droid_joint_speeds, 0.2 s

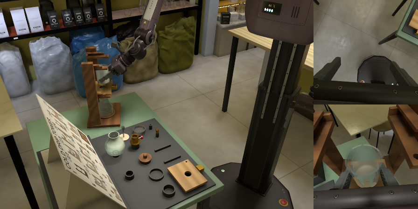R joints -37 91 -26 90 18 -35 121, 383 -669 226, 57 -58 -58, -71 -71 0, 57. L joints -55 23 -14 144 18 -67 8, 254 198 255, 34 -1 -94, 0 -100 1, 110. Torso joints 898. Base. Camera 1144 289 866, -64 -53 -56, -63 77 0

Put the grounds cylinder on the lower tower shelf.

[0.08, -0.18, 0.07, -0.12, 0.00, 0.09, -0.17, 0.54, 0.00, 0.00, 0.00, 0.00, 0.00, 0.00, 0.00, 0.00, 0.000, 0.000, 0.000, 0.00]
